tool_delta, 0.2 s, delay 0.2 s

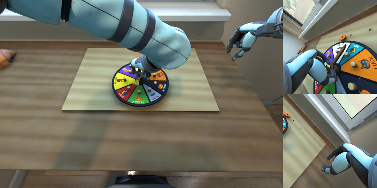R 291 238 313, -1 100 0, 0 0 100, 14, tips 13 21 105, 13 58 106, 5 37 62. L -5 334 295, 0 100 0, 79 0 -62, 10, tips 15 -23 91, 15 -54 91, 5 -38 54. Base. Head 0 35. Camera 1160, 0 84 55, 100 0 0

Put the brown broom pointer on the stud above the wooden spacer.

R500500500500500500501t500500500i500500500m500500499 L500500500500500500499m500501501 B500500500
